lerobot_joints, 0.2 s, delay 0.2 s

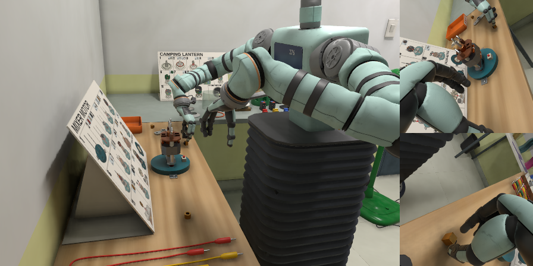R joints 45 55 -51 108 109 -71 -45, 413 -129 32, 17 6 -98, -32 95 0, 11, tips 13 23 104, 13 57 105, 5 36 62. L joints 25 74 -7 125 118 -83 6, 402 256 187, 0 -1 -100, -47 88 -1, 64, tips 13 -1 105, 20 -78 106, 5 -78 105. Torso joints 230. Base. Camera 594 889 452, -21 -91 -36, -98 21 4
{"right_j1.pos": 45.1, "right_j2.pos": 54.9, "right_j3.pos": -50.5, "right_j4.pos": 108.3, "right_j5.pos": 109.2, "right_j6.pos": -70.6, "right_j7.pos": -45.4, "right_grip.pos": 14, "right_thumb_x.pos": 13.0, "right_thumb_y.pos": 22.9, "right_thumb_z.pos": 104.4, "right_index_x.pos": 12.8, "right_index_y.pos": 56.7, "right_index_z.pos": 105.2, "right_middle_x.pos": 5.2, "right_middle_y.pos": 36.5, "right_middle_z.pos": 62.5, "left_j1.pos": 24.6, "left_j2.pos": 74.2, "left_j3.pos": -7.2, "left_j4.pos": 125.0, "left_j5.pos": 117.7, "left_j6.pos": -82.7, "left_j7.pos": 5.8, "left_grip.pos": 79, "left_thumb_x.pos": 12.7, "left_thumb_y.pos": -1.3, "left_thumb_z.pos": 104.5, "left_index_x.pos": 19.6, "left_index_y.pos": -77.5, "left_index_z.pos": 105.7, "left_middle_x.pos": 5.0, "left_middle_y.pos": -77.7, "left_middle_z.pos": 105.4, "t1.pos": 229.8, "forward.pos": 0.0, "left.pos": 0.0, "turn_left.pos": 0.0}

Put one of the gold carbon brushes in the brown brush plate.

{"right_j1.pos": 43.9, "right_j2.pos": 53.7, "right_j3.pos": -51.1, "right_j4.pos": 107.0, "right_j5.pos": 107.6, "right_j6.pos": -69.6, "right_j7.pos": -46.7, "right_grip.pos": 4, "right_thumb_x.pos": 13.0, "right_thumb_y.pos": 27.8, "right_thumb_z.pos": 103.7, "right_index_x.pos": 13.1, "right_index_y.pos": 51.7, "right_index_z.pos": 104.5, "right_middle_x.pos": 5.2, "right_middle_y.pos": 36.5, "right_middle_z.pos": 61.6, "left_j1.pos": 24.6, "left_j2.pos": 74.2, "left_j3.pos": -7.2, "left_j4.pos": 125.0, "left_j5.pos": 117.7, "left_j6.pos": -82.7, "left_j7.pos": 5.8, "left_grip.pos": 79, "left_thumb_x.pos": 12.7, "left_thumb_y.pos": -1.9, "left_thumb_z.pos": 104.5, "left_index_x.pos": 19.5, "left_index_y.pos": -77.0, "left_index_z.pos": 105.6, "left_middle_x.pos": 5.0, "left_middle_y.pos": -77.6, "left_middle_z.pos": 105.4, "t1.pos": 229.8, "forward.pos": 0.0, "left.pos": 0.0, "turn_left.pos": 0.0}
